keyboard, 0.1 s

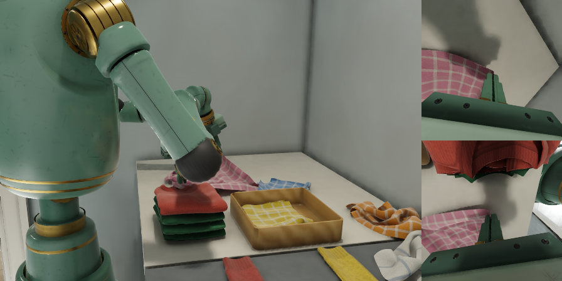R -80 359 1021, -3 99 9, -94 0 -35, 2. L 27 351 1284, 34 92 21, 77 -40 49, 2. Base. Camera 1222, 0 24 97, 100 -1 0

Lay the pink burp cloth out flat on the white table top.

R> f1 x2 L> d6 f1 w4 i1 e2 l2 x2
